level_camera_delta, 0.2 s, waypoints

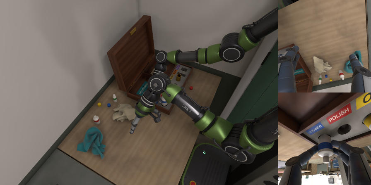R 111 912 654, 28 84 -45, 85 0 53, 30, tips 0 -23 145, 12 24 146, -12 24 146. L 1 784 435, 0 100 0, -81 0 -59, 126, tips 0 75 145, 12 -74 147, -12 -74 147. Base. Camera 983, -3 79 61, 100 3 0

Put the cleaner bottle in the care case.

R500504500500500500485t500512496i500490497m500489497 L500500500
